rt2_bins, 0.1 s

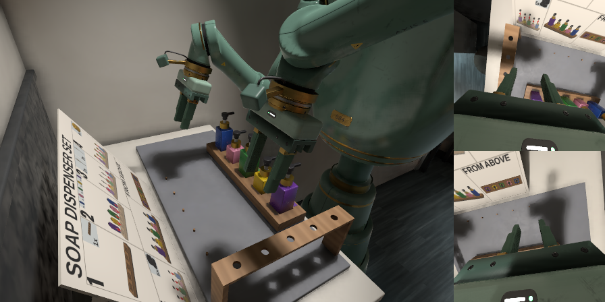R 486 -219 190, 34 0 -94, 0 -100 0, 38. L 466 107 233, 26 0 -97, 0 -100 0, 50. Base. Camera 687 368 493, -42 -73 -54, -88 48 4

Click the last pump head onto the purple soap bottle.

1 128 128 128 128 128 128 167 128 128 128 128 128 128 139 128 128 128
